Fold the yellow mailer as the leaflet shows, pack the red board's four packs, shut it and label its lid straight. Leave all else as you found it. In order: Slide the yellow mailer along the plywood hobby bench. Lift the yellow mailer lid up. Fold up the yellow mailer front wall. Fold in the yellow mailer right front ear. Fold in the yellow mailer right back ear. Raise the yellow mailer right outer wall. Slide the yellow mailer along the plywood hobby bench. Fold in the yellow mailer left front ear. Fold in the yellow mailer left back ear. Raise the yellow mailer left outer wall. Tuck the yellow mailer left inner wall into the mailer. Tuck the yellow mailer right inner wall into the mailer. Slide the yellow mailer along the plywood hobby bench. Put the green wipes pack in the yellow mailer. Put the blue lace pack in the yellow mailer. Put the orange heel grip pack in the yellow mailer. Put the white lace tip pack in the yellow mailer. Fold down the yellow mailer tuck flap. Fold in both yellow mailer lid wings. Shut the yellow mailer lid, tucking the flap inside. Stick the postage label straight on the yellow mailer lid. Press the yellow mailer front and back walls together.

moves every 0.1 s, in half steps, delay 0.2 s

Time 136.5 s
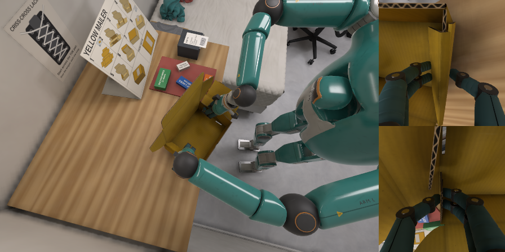C570 R529672332462590522448499415000t500491644i512506646m488504646e570599388 L502677280497596526441519422028t500520643i512475647m488476645e571615234

Lt500489496i500519494
Lm500509498
L497504492496490500500t500488495i500520494m500510497
L503502489494476501500t500487495i500521494m500511497
L506498487490466504500i500520494
L506496487490460504500t500488496i500517495m500510497
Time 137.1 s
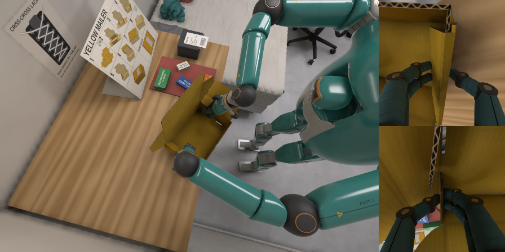C570 R529672332462590522448499414000t500491644i512506646m488504646e570599388 L502676280496597524445518419026t500520643i512476647m488477645e571615234

L504494488490460504500t500494498i500508498m500505499
L503492486490460504500t500499500i500499500m500501500e505490478
L505492485490460504500t500501500i500498500m500501500e504488481
L505492485492460503500t500500499m500505499
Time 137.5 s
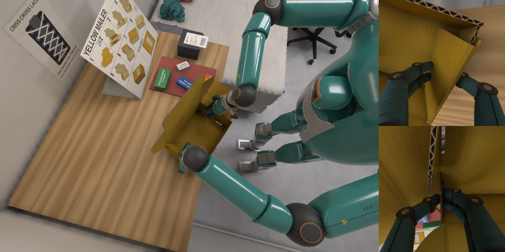C570 R529672332462590522448499414000t500491644i512506646m488505646e570599388 L504675279488598516468511406028t500520644i512477647m488473646e573615229

L506492487494460501500t500501499i500500499m500505498
L509494487494458501500t500501500
L509494487494458499500t500512501i500490500m500499498
L510496486495460496500t500520502i500487501m500496499
